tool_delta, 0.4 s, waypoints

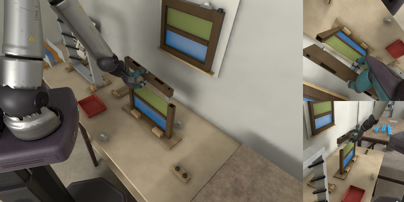R -28 530 731, 69 21 69, -21 97 -8, 33, tips 15 23 124, 24 70 125, 6 73 126, -10 43 56, -22 42 51. Camera 845, 0 68 73, 100 0 0

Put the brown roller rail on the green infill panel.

R522509498500502496485t502525493i499487496m499483493r500500500l500500500
